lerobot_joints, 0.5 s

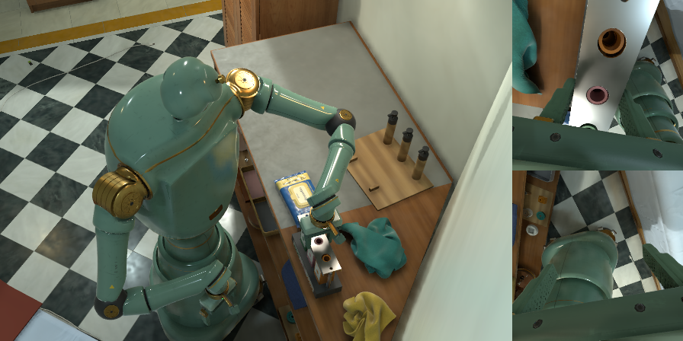R joints 19 36 -53 117 70 -115 96, 300 -170 763, 0 0 -100, 0 -100 0, 110. L joints 78 31 -81 103 111 -112 73, 453 117 945, 1 -1 -100, -55 -83 0, 56. Torso joints 352. Base. Camera 873 -654 2423, -39 46 -79, 77 63 -2
{"right_j1.pos": 18.9, "right_j2.pos": 36.1, "right_j3.pos": -53.2, "right_j4.pos": 117.4, "right_j5.pos": 69.8, "right_j6.pos": -115.4, "right_j7.pos": 96.3, "right_grip.pos": 100, "left_j1.pos": 78.1, "left_j2.pos": 31.4, "left_j3.pos": -81.3, "left_j4.pos": 103.3, "left_j5.pos": 111.1, "left_j6.pos": -112.4, "left_j7.pos": 73.4, "left_grip.pos": 51, "t1.pos": 352.1, "forward.pos": 0.0, "left.pos": 0.0, "turn_left.pos": 0.0}

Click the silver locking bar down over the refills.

{"right_j1.pos": 19.0, "right_j2.pos": 36.0, "right_j3.pos": -53.1, "right_j4.pos": 117.2, "right_j5.pos": 69.9, "right_j6.pos": -115.5, "right_j7.pos": 96.2, "right_grip.pos": 100, "left_j1.pos": 76.4, "left_j2.pos": 31.0, "left_j3.pos": -81.7, "left_j4.pos": 102.1, "left_j5.pos": 109.2, "left_j6.pos": -111.5, "left_j7.pos": 72.3, "left_grip.pos": 41, "t1.pos": 352.0, "forward.pos": 0.0, "left.pos": -0.1, "turn_left.pos": 0.0}
